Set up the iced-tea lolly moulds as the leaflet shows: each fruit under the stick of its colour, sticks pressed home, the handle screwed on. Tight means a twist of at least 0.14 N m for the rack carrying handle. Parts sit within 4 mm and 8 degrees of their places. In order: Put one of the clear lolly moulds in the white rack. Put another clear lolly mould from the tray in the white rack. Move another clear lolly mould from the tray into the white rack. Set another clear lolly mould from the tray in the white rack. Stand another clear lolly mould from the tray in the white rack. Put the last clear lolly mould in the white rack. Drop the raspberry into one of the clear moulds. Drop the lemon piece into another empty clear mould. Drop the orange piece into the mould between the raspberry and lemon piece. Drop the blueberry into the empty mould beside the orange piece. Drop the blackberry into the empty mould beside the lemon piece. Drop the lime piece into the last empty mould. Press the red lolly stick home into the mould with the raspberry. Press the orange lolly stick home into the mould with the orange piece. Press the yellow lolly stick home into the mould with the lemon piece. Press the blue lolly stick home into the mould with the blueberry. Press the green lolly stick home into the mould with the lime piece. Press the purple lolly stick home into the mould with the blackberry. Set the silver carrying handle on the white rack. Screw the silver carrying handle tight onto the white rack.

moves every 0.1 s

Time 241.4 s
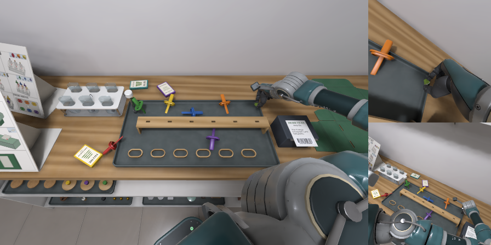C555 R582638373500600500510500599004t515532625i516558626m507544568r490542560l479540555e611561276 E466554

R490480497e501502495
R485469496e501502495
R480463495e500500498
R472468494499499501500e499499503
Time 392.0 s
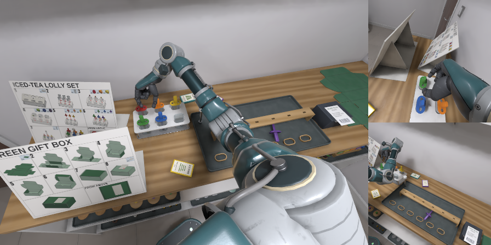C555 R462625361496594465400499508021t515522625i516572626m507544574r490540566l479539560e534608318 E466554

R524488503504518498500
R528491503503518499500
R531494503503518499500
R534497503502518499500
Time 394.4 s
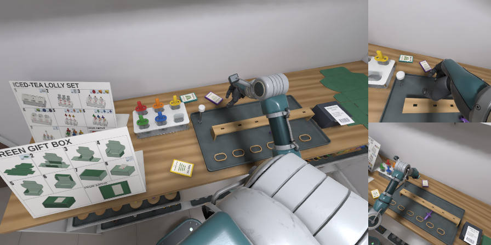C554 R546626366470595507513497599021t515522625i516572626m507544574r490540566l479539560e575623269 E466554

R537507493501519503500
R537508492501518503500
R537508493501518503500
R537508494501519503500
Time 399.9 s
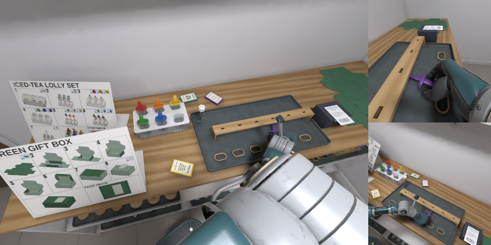C554 R611671351498580561600500504021t515522625i516572626m507544574r490540566l479539560e535637254 E466554

hold
R500500499
hold
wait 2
Rt500506500i499495500
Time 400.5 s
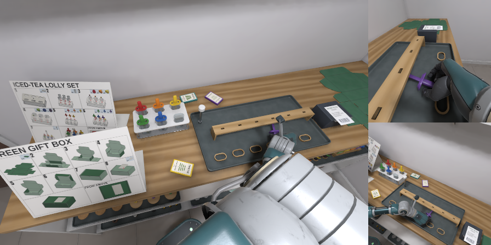C554 R611671351498580561600500504020t515522625i516572626m507544574r490540566l479539560e536637254 E466554

hold
Rt500506500i500494500
Rt500505500i500494500
Rt500505500i501494500
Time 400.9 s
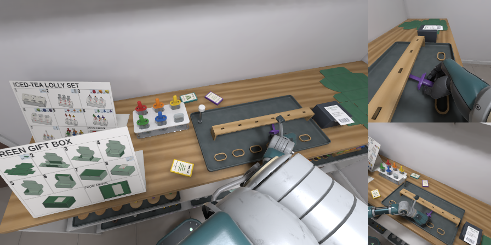C554 R611671351498580561600500504009t515530625i515564626m507544574r490540566l479539560e536637254 E466554

Rt500505500i501494500
Rt500505500i501494500
Rt500503499i500496499
Rt501509497i501490497m500500499r500500498l500501499
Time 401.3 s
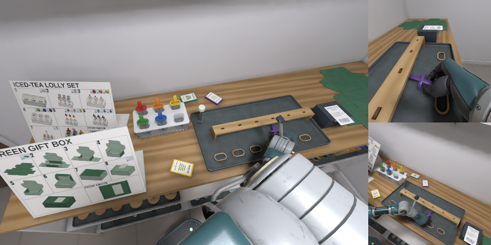C554 R611671351498579561600500504006t515532625i516561626m507544574r490540566l479539560e536637254 E466554

Rt501516494i502485494m500500497r500500497l501500497
Rt502518493i503483493r500500497l501500497
Rt501519494i503482494m500500497r500500497l501501497
Rm500500497r500500497l501500497
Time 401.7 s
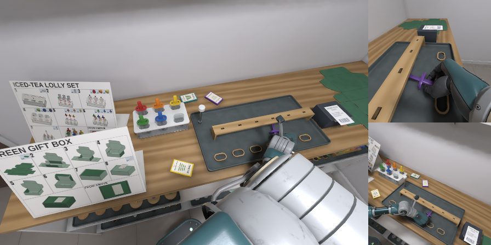C554 R611671351498580561600500504004t515533624i515560626m507544570r490540562l479540556e536637254 E466554

Rm500500497r500500497l500500498
Rt502518494i503482493m500500497r500500497l500500498
R499498499499500500500
R500495500497500500500m500500497r500501497l500501498
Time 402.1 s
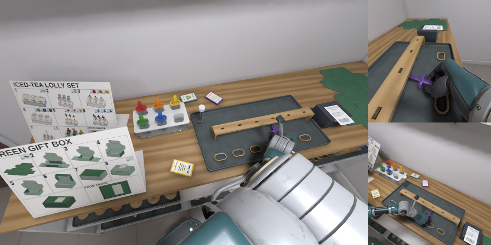C554 R611671350498580560600500504004t515533624i515560626m507544567r490540559l479540553e536637254 E466554

R500492501495500500500e507500505
R499491501493500499500m500500497l500501498e508500507
R499491498492500499500
R499492495492500500500m500501498r500501499l500501499
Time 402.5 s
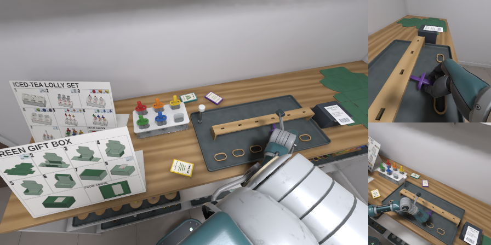C554 R611668350498586551600500504004t515533624i515560626m507544564r490541557l478541551e538637256 E466554

R499494492493500500500
R499495490493500500500
R500495489493500499500r499502499
R500494489493500499500
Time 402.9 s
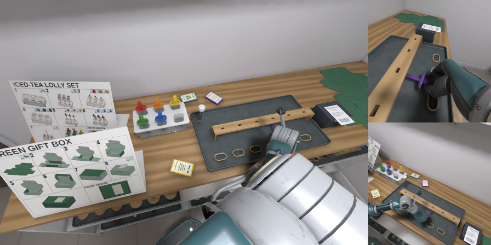C554 R611666346499591542600499504004t515533624i515560626m507545563r490543556l478541551e539637256 E466554

R500494490494500500500
R500491493494500500500
R500489495494500500500
R499488497495500500500
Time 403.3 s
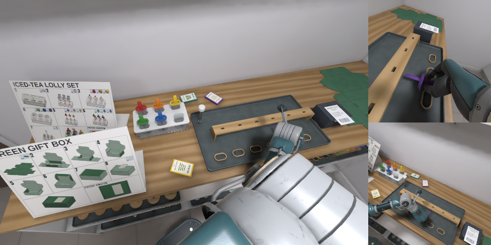C554 R611663343499594534600500504004t515533624i515560626m507545563r490543556l478542551e541637257 E466554

R498488498495500500500
R498488498495500499500
R499487498495500499500
R498487498495500500500
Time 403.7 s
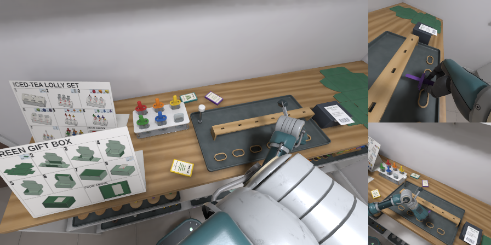C554 R611657342499596527600500504004t515533624i515560626m507545563r490543556l478542551e543636260 E466554

R498487499495500500500
R498487499495500500500
R499488499496500500500
R499491499497500500500
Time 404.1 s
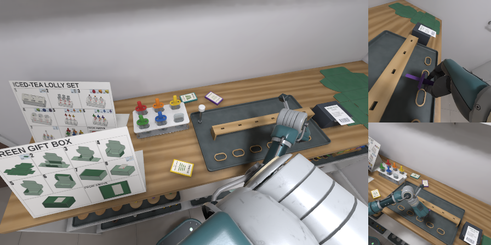C554 R611653342499598522600500504004t515533624i515560626m507545563r490543556l478542551e545636262 E466554

R499494499
R499497499499500500500
hold
hold
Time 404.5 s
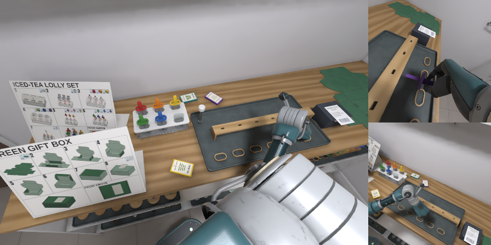C554 R611652342500598520600500504004t515533624i515560626m507545563r490543556l478542551e546636263 E466554

R496495503499496499500
R492490508497491499500
R486484512496486498500e514496503
R482481514495484498500e516495504
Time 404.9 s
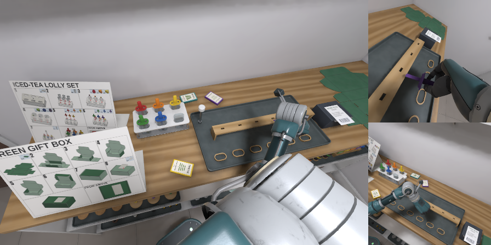C554 R605647346499599514598498521004t515533624i515560626m507545563r490543556l478542551e550635264 E466554

R481479514495482498500
R482478515495482498500
R482478515494482498500
R482479515494482498500
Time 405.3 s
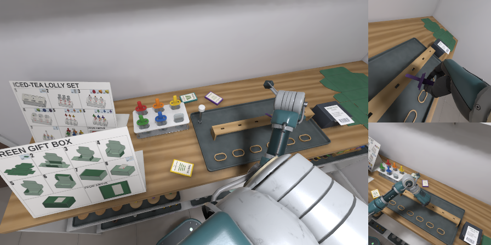C554 R599639352499600507590498543004t515533624i515560626m507545563r490543556l478542551e555633267 E466554

R480479514494482498500
R479479512495482498500
R477482512496482497500
R476485511496482495500
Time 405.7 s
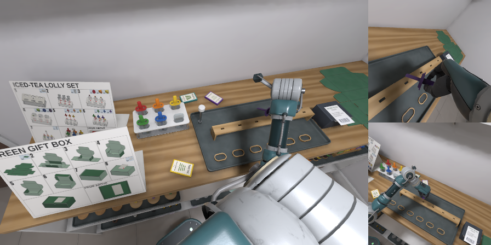C554 R589631358504600499574498568004t515533624i515560626m507545563r490543556l478542551e561630273 E466554

R474487511497483494500
R473488510497483493500
R471490509497483493500
R471490509498482493500e510494506
